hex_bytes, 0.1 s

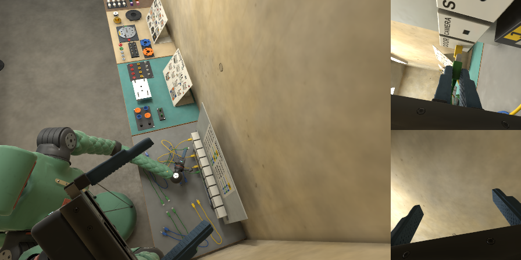R -2 252 49, 76 0 65, 60 36 -71, 110. L 70 1477 576, 27 0 96, 0 100 0, 13. Base. Camera 2463, 9 89 45, 100 -10 0

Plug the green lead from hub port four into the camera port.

7FF80280680080080000083B82982C800800800FFF800800800
